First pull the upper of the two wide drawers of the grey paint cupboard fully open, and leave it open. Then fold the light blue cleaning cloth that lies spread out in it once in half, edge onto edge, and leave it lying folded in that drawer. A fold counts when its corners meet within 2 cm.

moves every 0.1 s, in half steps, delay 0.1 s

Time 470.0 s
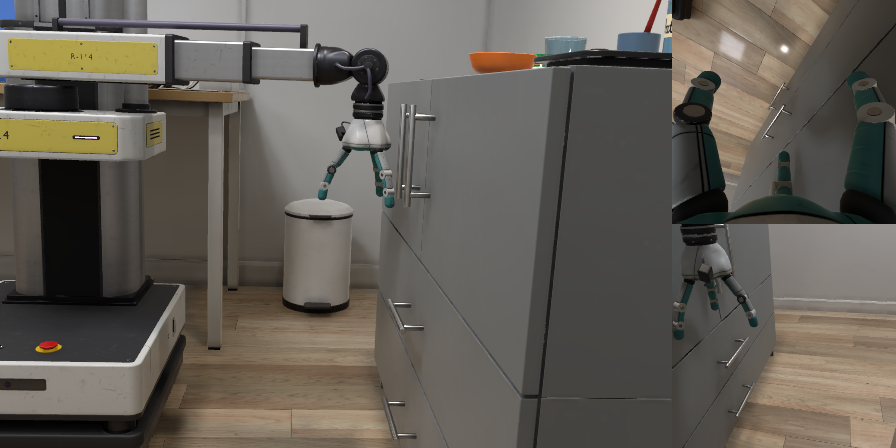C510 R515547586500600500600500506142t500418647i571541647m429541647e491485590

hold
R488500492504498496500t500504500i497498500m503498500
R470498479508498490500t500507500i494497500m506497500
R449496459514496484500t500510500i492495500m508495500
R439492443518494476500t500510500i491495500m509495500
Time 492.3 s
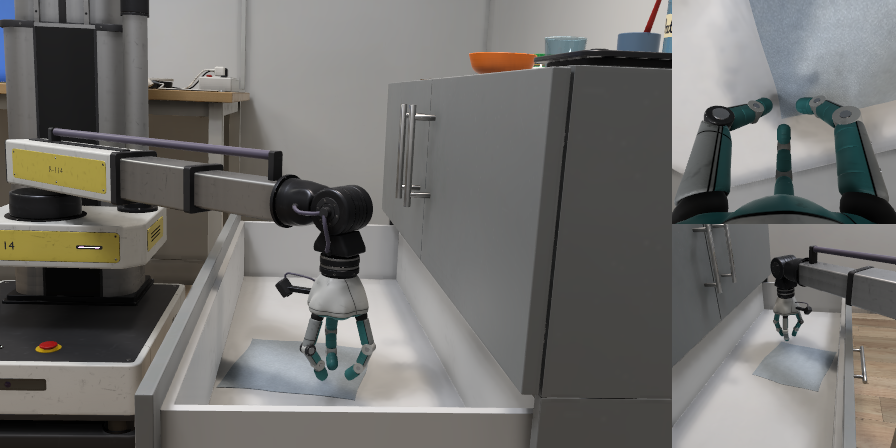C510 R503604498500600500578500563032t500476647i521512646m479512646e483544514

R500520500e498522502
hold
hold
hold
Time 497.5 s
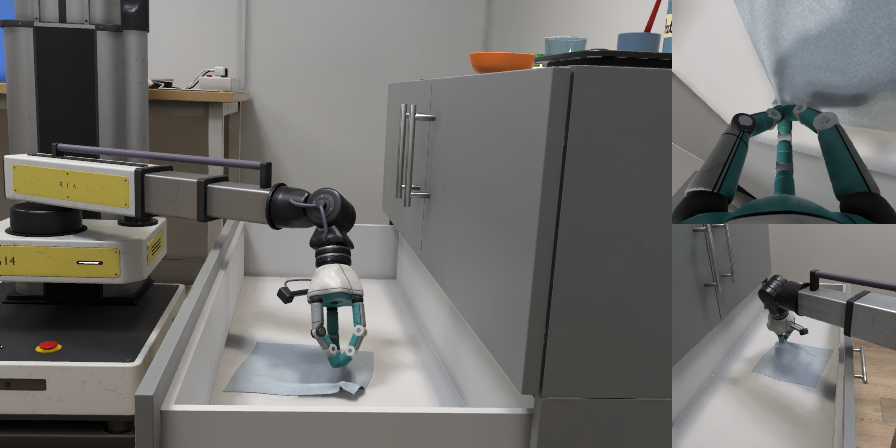C510 R504599508509583445580527554000t500496647i505502645m496504645e476548555

R511454560466500493500
R509458556470500495500
R509464546476500496500
R505478530486500498500
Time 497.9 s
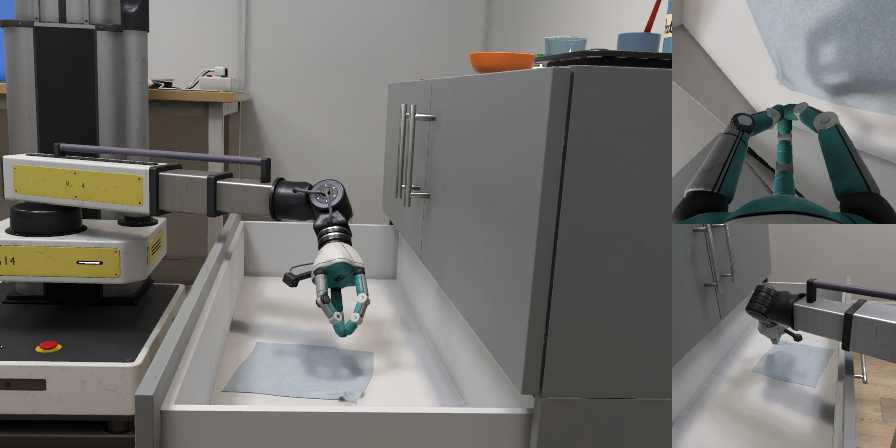C510 R506590519512568428581535547000t500495647i506502645m495504645e475548573

R502490514t500522485i475487481m523486481
R500498502498500500500t500515490i483492488m516490488
Rt500509494i491497494m508495494
Rt500503498i498501499m501499499
Rt500503498m501499499
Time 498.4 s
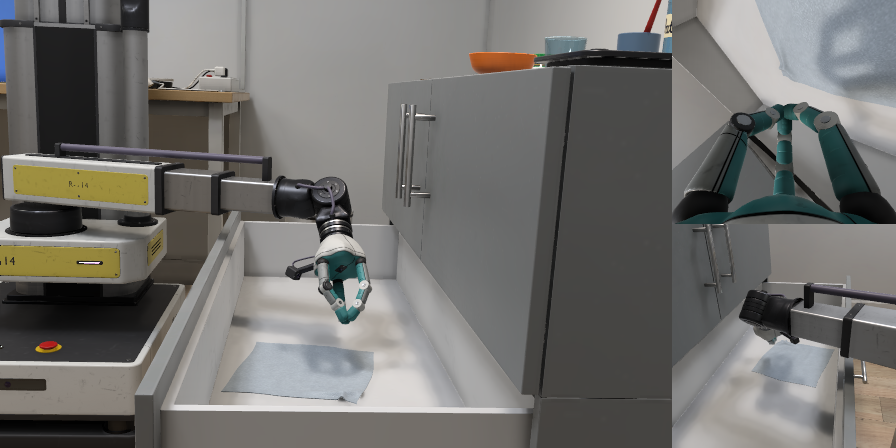C510 R507588521513564425581537545000t500494647i507504646m494505646e475548575

Ri497501499m502499499
R500494500
R500480500e500480500
R500464500e500464500
R500458500e500458498
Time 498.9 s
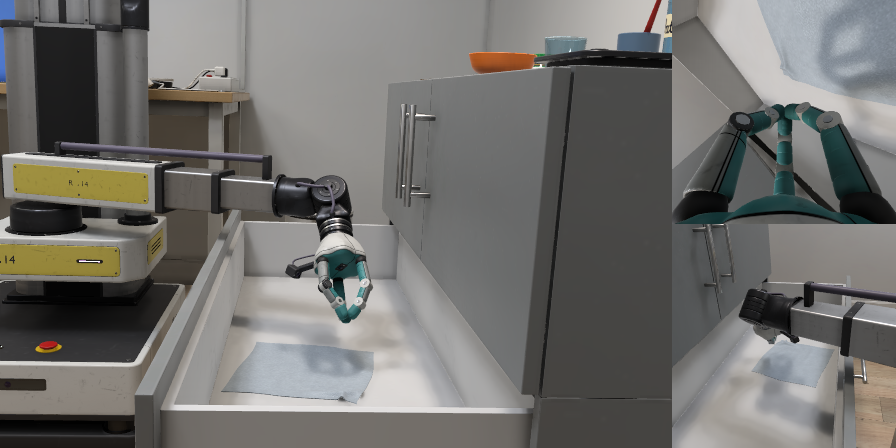C510 R507585521513564424581537545000t500494647i507504646m494505646e475544575

R500462500e498462498
R500478500e498478498
hold
hold
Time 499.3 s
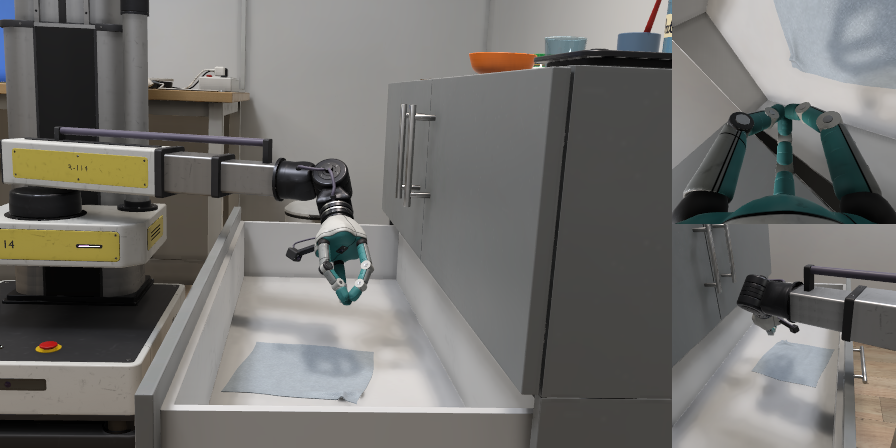C510 R507579521513564425581537545000t500494647i507504646m494505646e475539575

hold
hold
R498512488508502504500t500502498i497500499
R494526476516504508500t500496499i503503500m497501500
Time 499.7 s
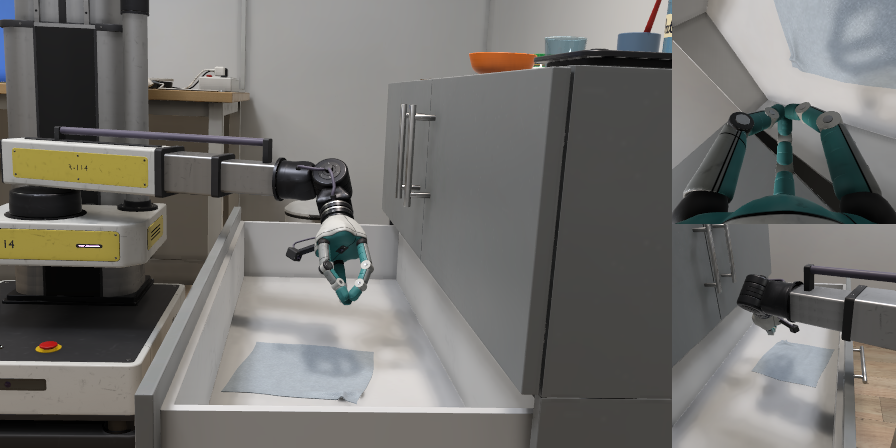C510 R507580521512566426581537546000t500493647i507504646m494505646e476539574

R491540462526506510500t500486500i511508501m489506501
R489548456534508511500t500482500i515510501m485508501
R489558446546508515500i512507501
R489562440556506515500
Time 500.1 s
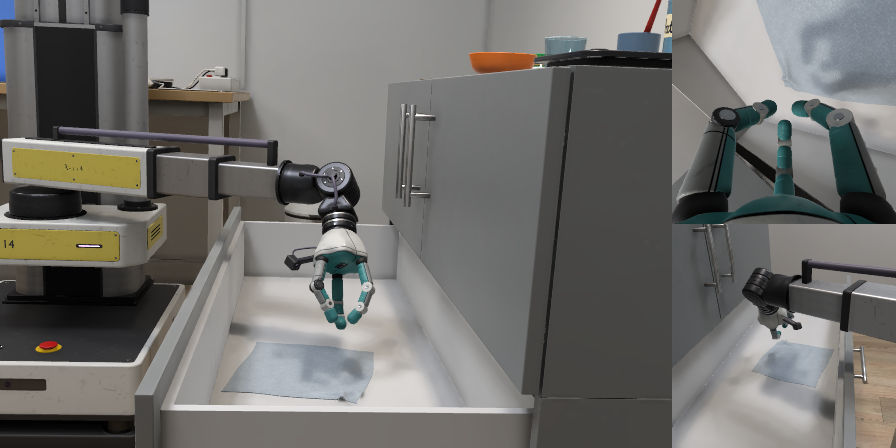C510 R504590512502582443580533550030t500477647i520513647m481512647e480539557

R491556438562504511500t500498500m497501500
R493544444560500507500i500499500
R495528452554498501500
R497516460546496497500t500501500
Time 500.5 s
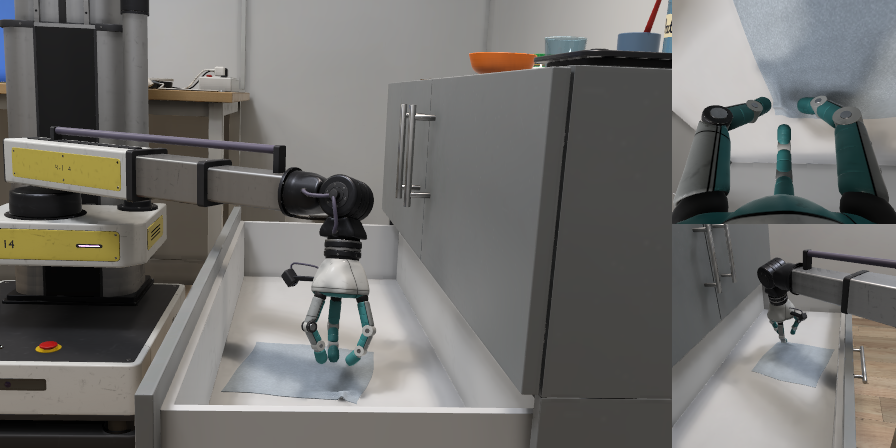C510 R503600502497598481579514559034t500475647i521513647m479513647e484539527

R499508468534496495500m501500500
R502502478524496496500t500501500
R500500488i500499500m501499500
R500500496504500500500
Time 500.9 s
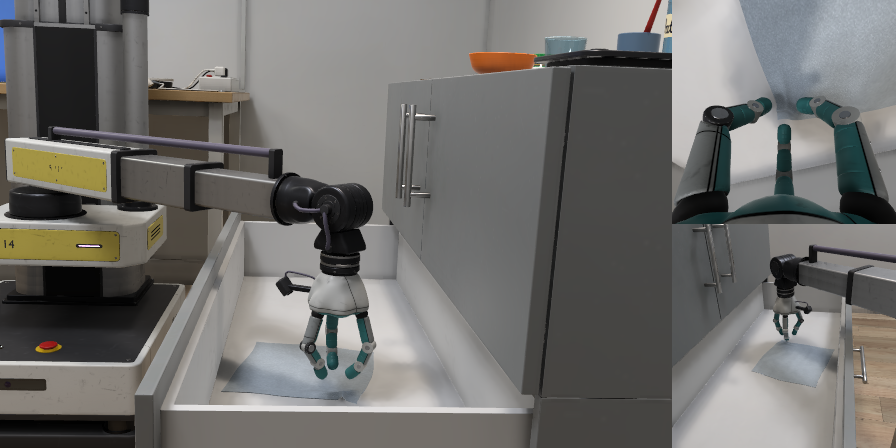C510 R503601497500600499578500563033t500476647i521513647m479512647e483539513

hold
hold
R502500494
R504500490
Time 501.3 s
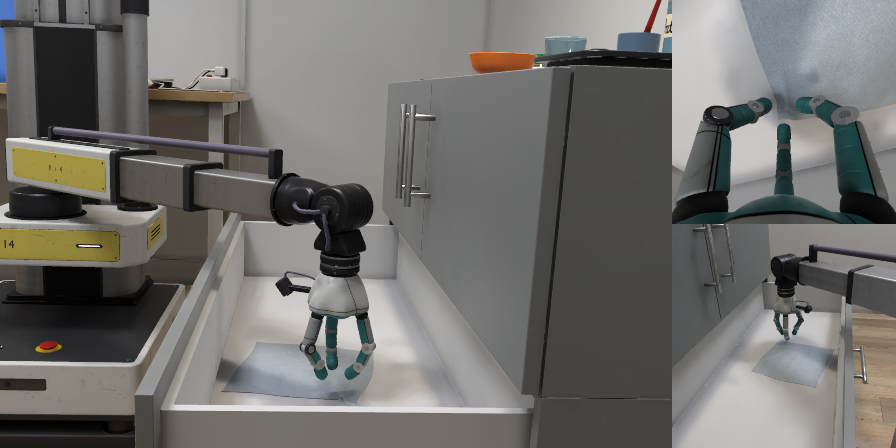C510 R503601497500600500578500562032t500476647i521512647m479512647e483539513

hold
hold
hold
R500504500
R500518500e500518500
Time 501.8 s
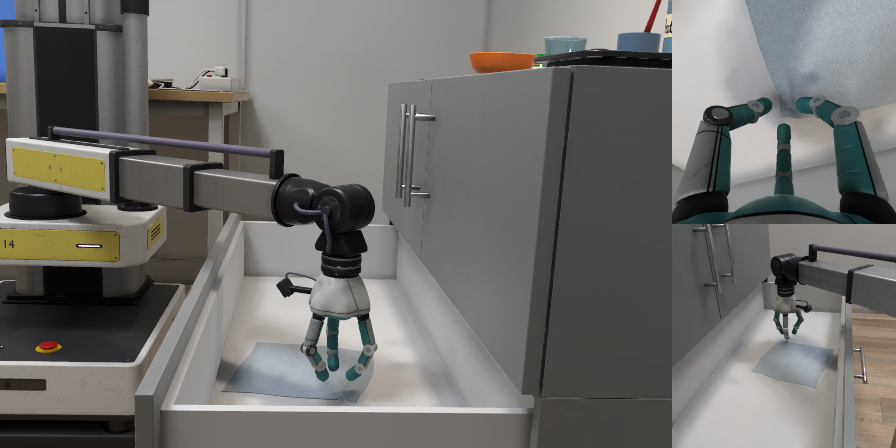C510 R503601496500600500578500562032t500476647i521512647m479512647e484540512

R500534500e500534498
R500542500e500542498
R500538500e500538498
R500524500e500526498
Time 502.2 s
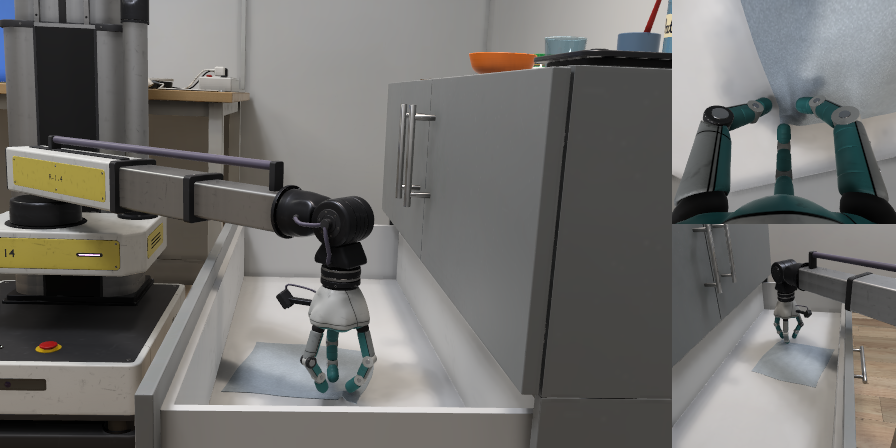C510 R503608496500600500578500562032t500476647i521512647m479512647e484547512

hold
hold
R500502498500500500500m499501501
Rm498502501
Ri501501501
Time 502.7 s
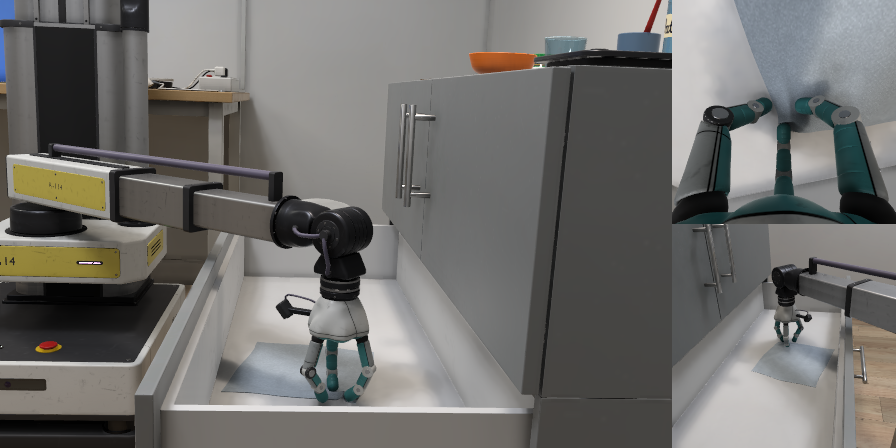C510 R503610496500600500578500562031t500476646i520511646m480511646e484548512

Rt500503500i498499501m501499501
Rt500505500i497499501m503499501
Ri497498501
Rt500505500i497498501m503498501
R500502500t500505500i497498501m503498501
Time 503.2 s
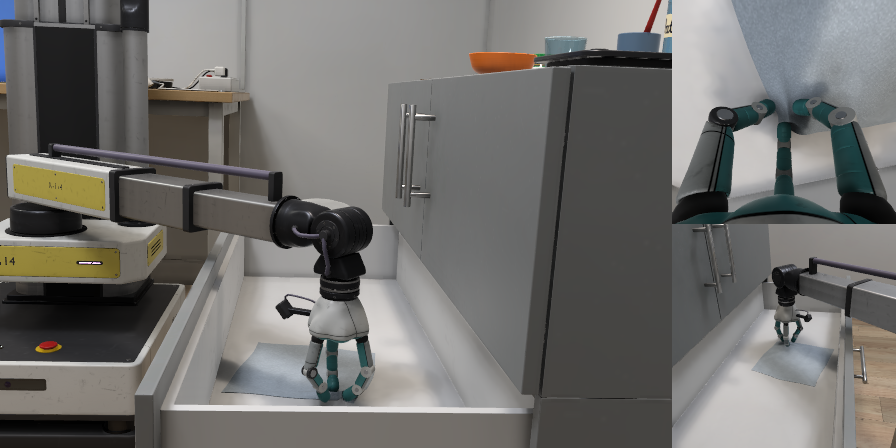C510 R503610496500600500578500562022t500481646i516509646m484509646e484548512

Rt500505500i497498501m503498501
Rt500505500i497498501m503498501
Rt500505500i497498501m503498501
Rt500505500i497498501m503498501
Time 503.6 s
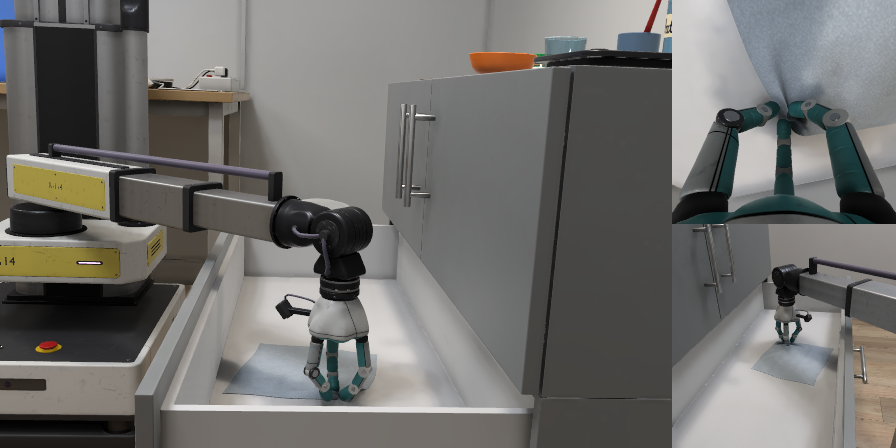C510 R503610496500600500578500562010t500487647i512506646m489507646e484548512

Rt500505500i497498501m503498501
Rt500505500i497498501m503498501
Rt500505500i496498501m503498501
Rt500506499i500501500m499500500
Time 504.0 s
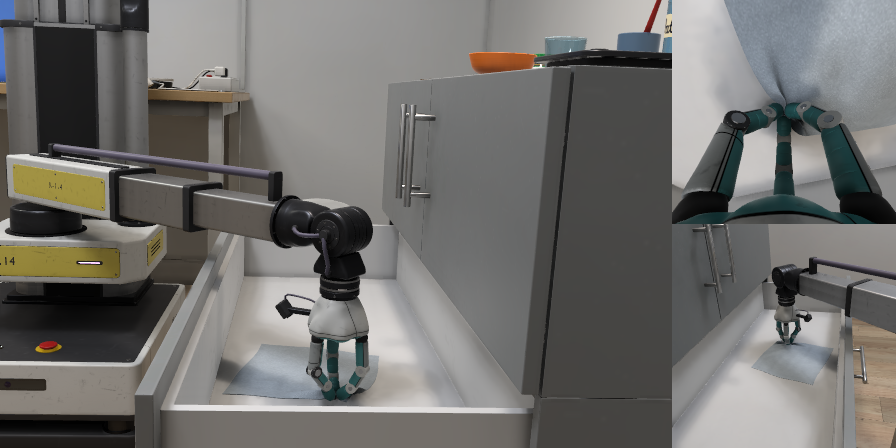C510 R503609496500600500578500562004t500490647i509505647m492505647e484548512

Rt500507499
Rt500511494i488493493m512493493
Rt500518488i477486484m523486484
Rt500524483i470481475m530481475
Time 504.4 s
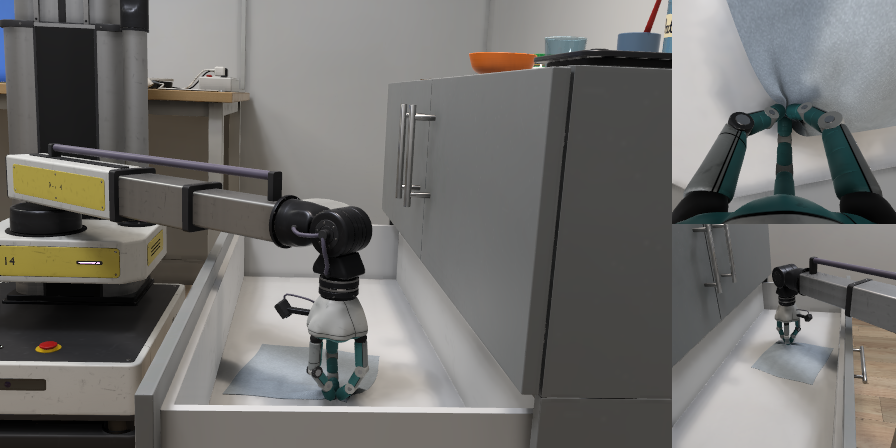C510 R503609496500600499578500562002t500493647i508506646m492505646e484548512

hold
hold
Rm529484476
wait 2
R502498502
R502490502e500490500
R502484500e500482500
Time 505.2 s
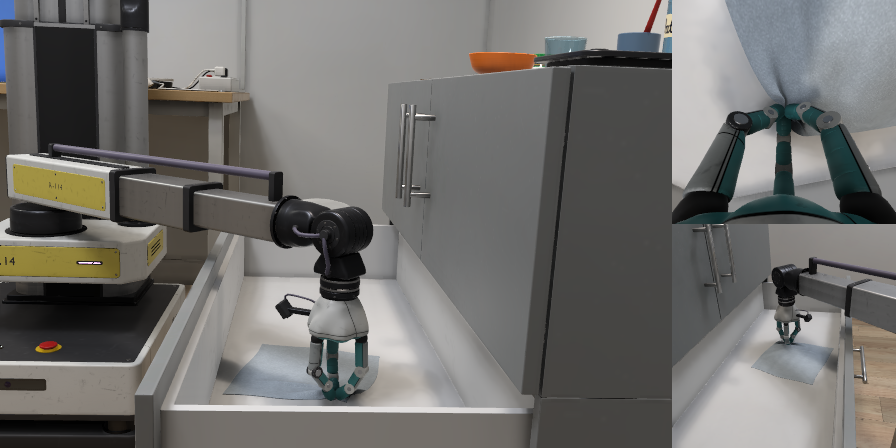C510 R503609496500600500578500562001t500492647i508505646m493504646e484547512

R500484500e500486498
hold
hold
hold
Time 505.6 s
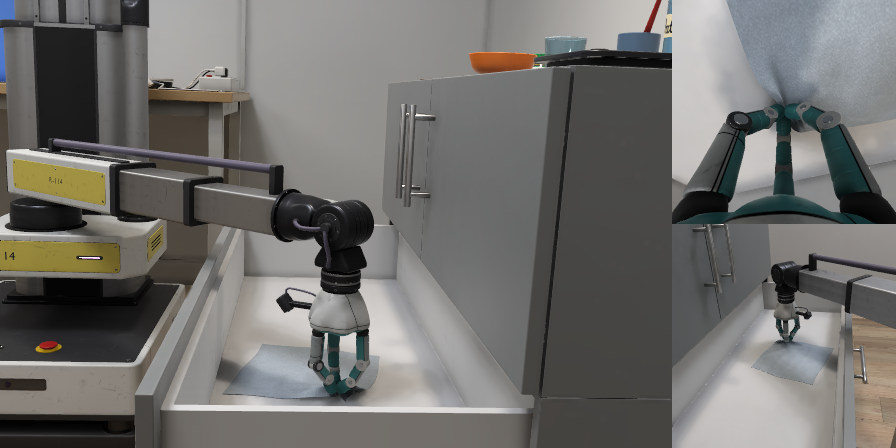C510 R503607496500600500578500562001t500492647i508505646m493504646e484545512

hold
R500500500494500500500
R500498502484500498500
R500496506474500498500
R502492510468500497500
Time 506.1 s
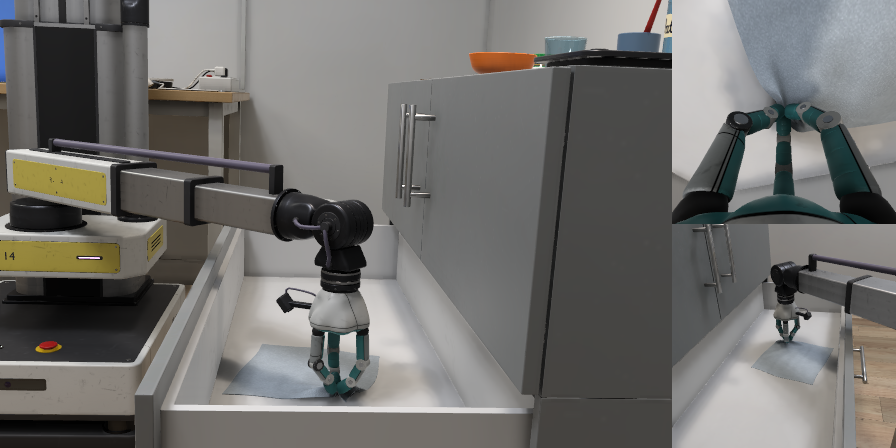C510 R503607496501600493578504562001t500492647i508505646m493504646e483545517

R504486516464500497500
R502482520464500497500
R504478528464500497500
R507472532464500497500
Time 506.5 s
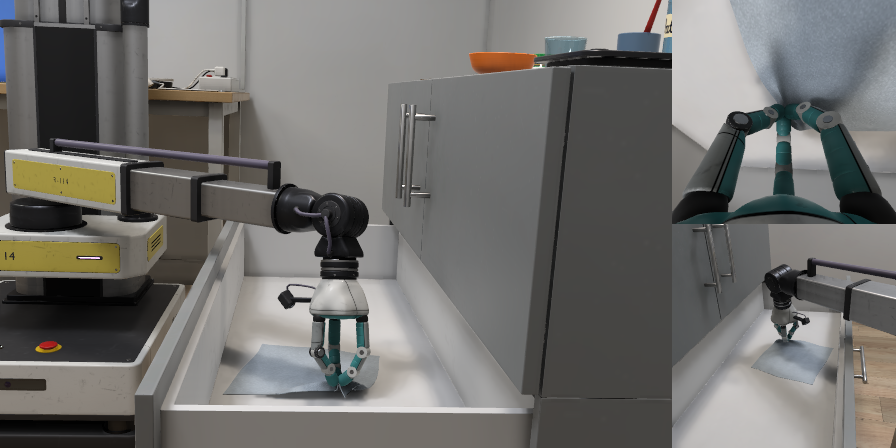C510 R504604498502596471578516560000t500493647i507504646m493504646e482545530

R511468540464500497500
R513464548464500497500
R515460558464500497500
R515456564464500497500
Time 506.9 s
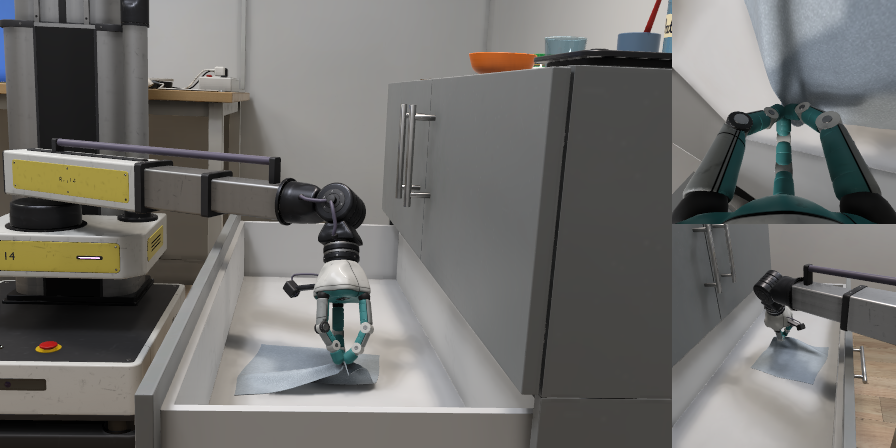C510 R506598505504585448579529554000t500493647i507504646m493504646e481545549

R513462556470500497500
R511470544478500496500
R506484524
R502494508496500500500
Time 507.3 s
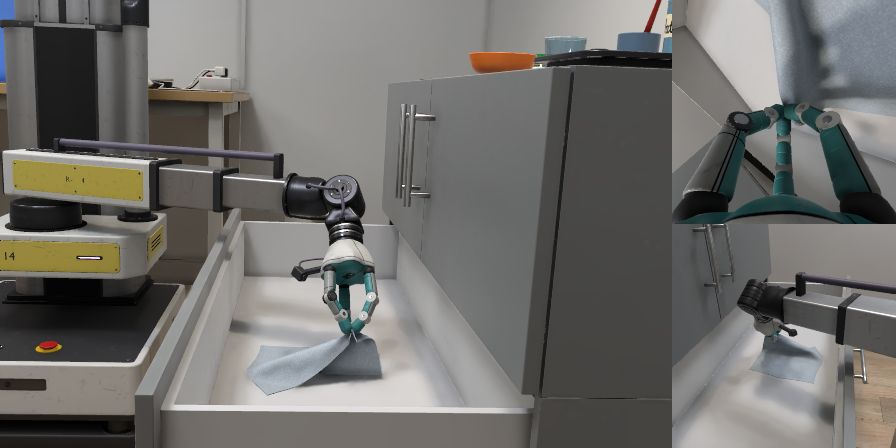C510 R509590516506572431580538547000t500493647i507504646m493504646e481545567

hold
R500500500
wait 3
R500510500e498510500
R500526500e498526500
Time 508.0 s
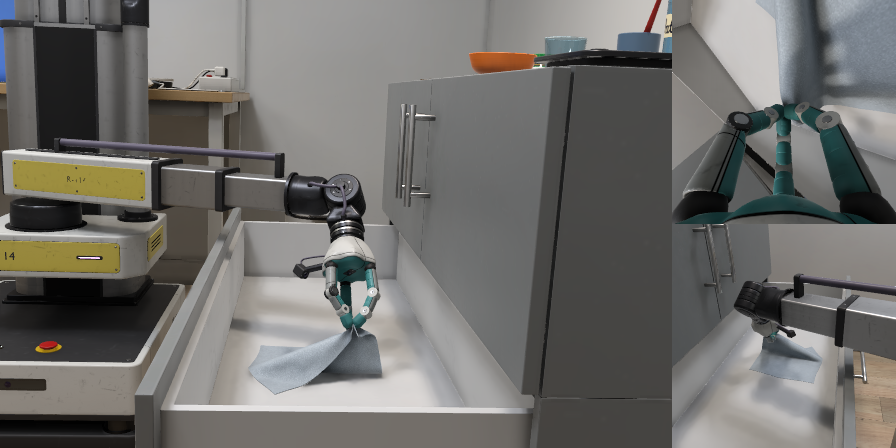C510 R509589517506571430580539546000t500493647i507504646m493504646e482546569

R500540500e498540500
R500540500e498540500
R500528500e498530500
hold
